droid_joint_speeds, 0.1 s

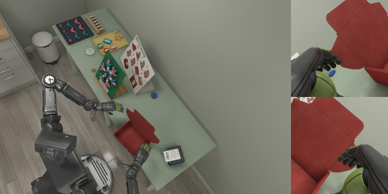R joints 132 65 -146 135 6 -31 97, 465 -174 1004, 44 24 -87, 77 41 50, 76, tips 15 1 125, 21 92 126, 4 93 125, -12 93 122, -28 94 107. L joints 123 66 -136 134 11 -32 90, 469 166 1003, 44 -24 -87, -76 41 -50, 76, tips 15 -1 124, 21 -92 125, 4 -92 125, -12 -92 122, -27 -93 108. Torso joints 396. Base. Camera 171 -390 2444, 34 33 -88, 82 -57 10

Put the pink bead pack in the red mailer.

[0.01, -0.04, 0.02, 0.06, 0.02, -0.09, 0.01, 0.21, 0.000, 0.000, 0.000, 0.000, 0.000, 0.000, 0.000, 0.000, 0.000, 0.000, 0.000, 0.000, 0.000, 0.000, 0.000, 0.04, 0.10, -0.04, 0.03, -0.01, 0.04, -0.05, 0.21, 0.000, 0.000, 0.000, 0.000, 0.000, 0.000, 0.000, 0.000, 0.000, 0.000, 0.000, 0.000, 0.000, 0.000, 0.000, 0.000, -0.037, 0.080, 0.00]
